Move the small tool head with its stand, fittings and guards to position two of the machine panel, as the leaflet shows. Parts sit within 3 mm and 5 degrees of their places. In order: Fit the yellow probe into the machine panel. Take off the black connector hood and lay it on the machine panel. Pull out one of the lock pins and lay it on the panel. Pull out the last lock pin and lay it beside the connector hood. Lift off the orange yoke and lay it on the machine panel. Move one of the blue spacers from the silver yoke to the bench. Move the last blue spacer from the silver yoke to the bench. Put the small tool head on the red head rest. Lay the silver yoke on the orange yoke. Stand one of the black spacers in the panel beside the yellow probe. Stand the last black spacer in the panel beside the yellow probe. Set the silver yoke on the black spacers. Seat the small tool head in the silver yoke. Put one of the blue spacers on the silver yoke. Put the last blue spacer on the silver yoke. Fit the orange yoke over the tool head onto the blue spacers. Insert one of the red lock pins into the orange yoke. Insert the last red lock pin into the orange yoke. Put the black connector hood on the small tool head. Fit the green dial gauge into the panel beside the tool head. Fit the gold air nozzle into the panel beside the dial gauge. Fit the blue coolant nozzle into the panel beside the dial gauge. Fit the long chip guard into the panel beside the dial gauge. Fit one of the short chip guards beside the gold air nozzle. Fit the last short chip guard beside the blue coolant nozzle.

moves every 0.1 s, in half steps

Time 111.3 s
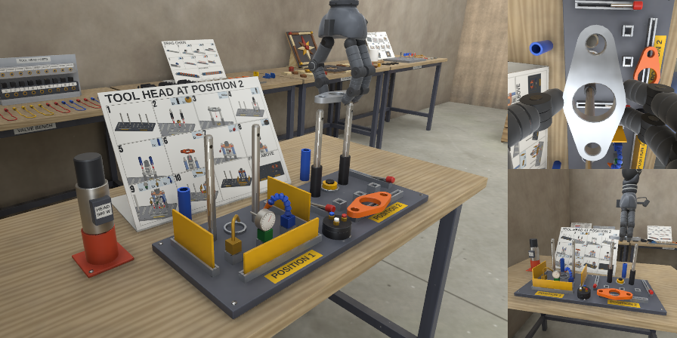C521 R548543472501600500563499423054t500462676i515538678m485538678e643429426

R498502501
hold
hold
hold
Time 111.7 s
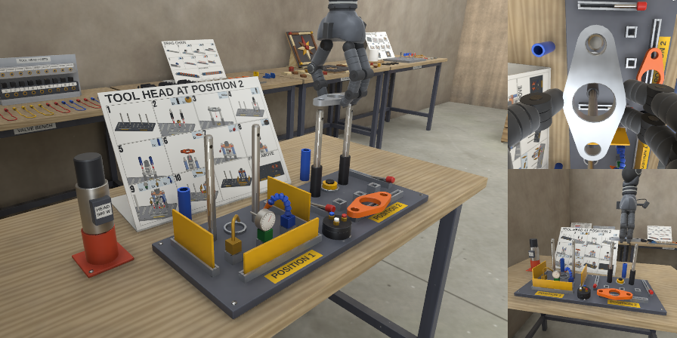C521 R547543473501600501563500423054t500462676i515538678m485538678e643429426

hold
R501504497
R501512497
R500518496
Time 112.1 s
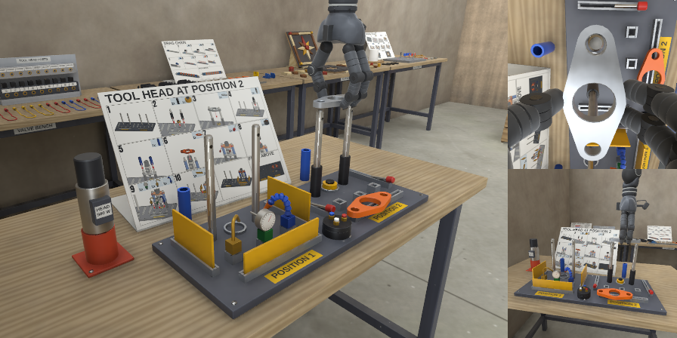C521 R548545473501600501563500423054t500462676i515538678m485538678e643430427

R498520496
R498532496
R499548498
R499574498
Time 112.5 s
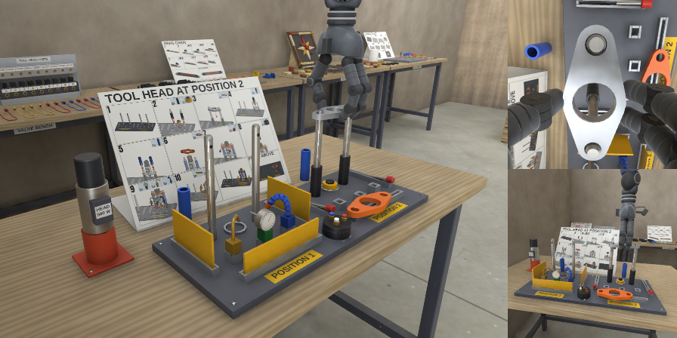C521 R547552473501600501563500423054t500462676i515538678m485538678e642434428

R500592496500500500500e483552516
R500598496e485554516
R498592496e487556515
R500572496e488548512
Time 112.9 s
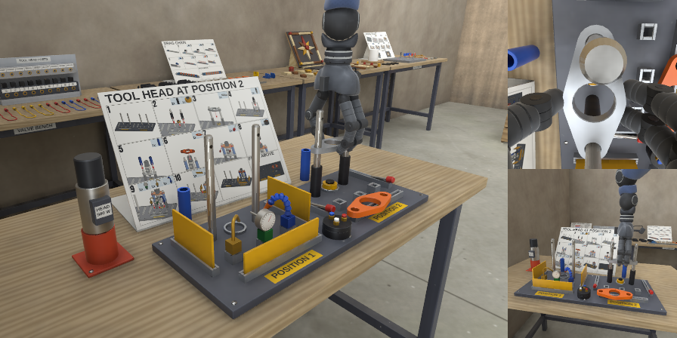C521 R547573473501600500563499423054t500462676i515538678m485538678e639445431

R500546496
R499518498
hold
hold
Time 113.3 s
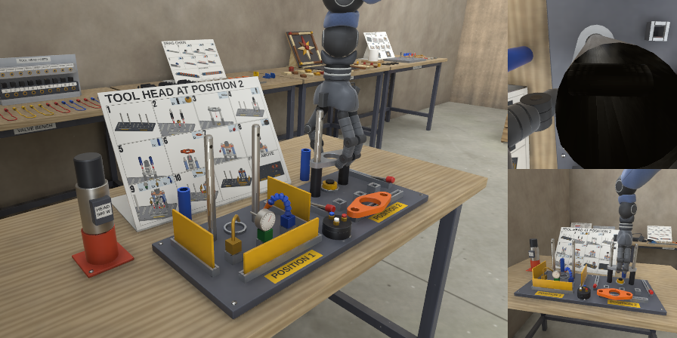C521 R547579472501600500564500423054t500462676i515538678m485538678e639448432

hold
Rt500510498i500492499m500492499
Rt500499500i500499500m500499500
Rt500498500i500501500m500501500
R501494497t500498500i500503500m500503500
R501474497t500497500i500504500m500504500
R498448496t500494500i500506500m500506500
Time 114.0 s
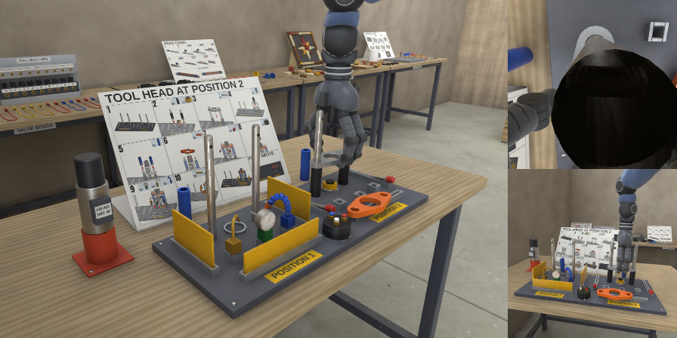C521 R548578473501600500564500423060t500459676i515541678m485541678e639448432

R492418488t500494500
R485398481i500503500m500503500e497450488
R467388466e483440486
R450388452
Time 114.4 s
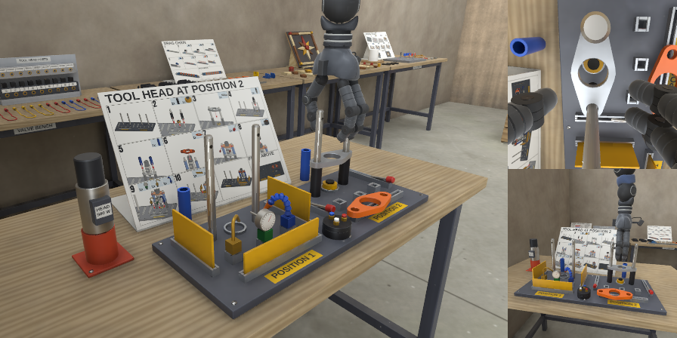C521 R544559469500600501563501423070t500453676i515545678m485545678e640437429

R429400440
R417416432e435454488
R404432427499498498500e414438479
R397442428e407444478
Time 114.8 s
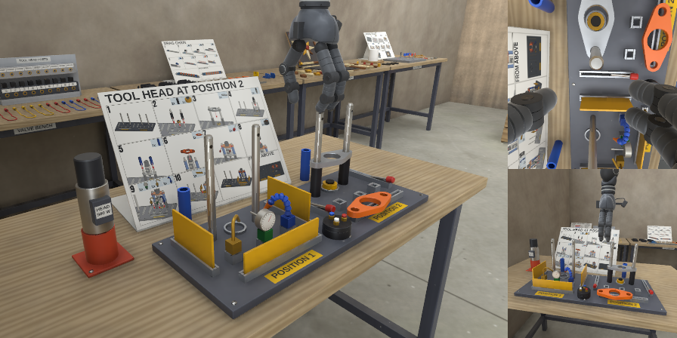C521 R528541456501600501564500423070t500453676i515545678m485545678e628425426

R390452427e405466484
R388466426497498499500e404486486
R387478428e401494485
R385484429e396500483
